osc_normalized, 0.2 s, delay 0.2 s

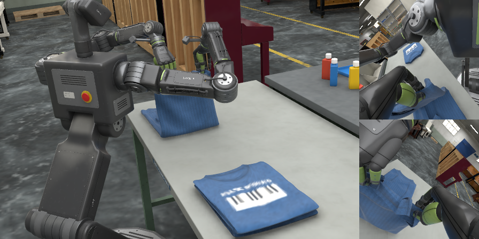R 390 -309 1052, 1 1 -100, 69 72 1, 1, tips 15 36 125, 22 52 126, 3 52 126, -13 48 122, -27 49 109. L 261 -192 1052, -1 0 -100, 67 74 0, 3, tips 15 -33 125, 20 -51 126, 4 -51 125, -13 -48 122, -28 -49 110. Base. Camera -1279 -1108 1611, 81 45 -39, 45 -89 -9

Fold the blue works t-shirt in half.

[0.102, 0.115, -0.042, 0.000, 0.000, 0.000, 1.00, 0.000, 0.000, 0.000, 0.000, 0.000, 0.000, 0.000, 0.000, 0.000, 0.000, 0.000, 0.000, 0.000, 0.000, 0.000, 0.104, 0.114, -0.045, 0.000, 0.000, 0.000, 1.00, 0.000, 0.000, 0.000, 0.000, 0.000, 0.000, 0.000, 0.000, 0.000, 0.000, 0.000, 0.000, 0.000, 0.000, 0.000, 0.000, 0.000, 0.000]
